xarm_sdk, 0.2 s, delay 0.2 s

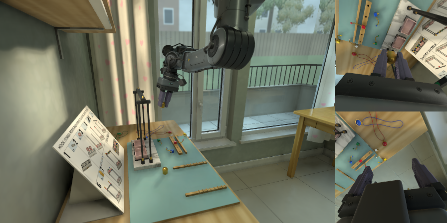R 343 -189 306, 0 0 -100, 0 -100 0, 94. L 303 97 265, 27 5 -96, 71 66 23, 22. Base. Camera 87 859 472, 24 -93 -30, -97 -24 -2
right.set_servo_cartesian([343.0, -188.9, 306.3, 180.0, 0.0, 0.0])
right.set_gripper_position(850)
left.set_servo_cartesian([303.2, 96.7, 264.6, 166.4, 8.3, 131.0])
left.set_gripper_position(200)
base.move(0.0, 0.0, 0.0)

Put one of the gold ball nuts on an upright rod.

right.set_servo_cartesian([343.0, -188.7, 306.3, 180.0, 0.0, 0.0])
left.set_servo_cartesian([357.6, 72.0, 349.3, 169.2, 10.4, 120.8])
left.set_gripper_position(115)
base.move(-0.1, 0.1, 0.0)
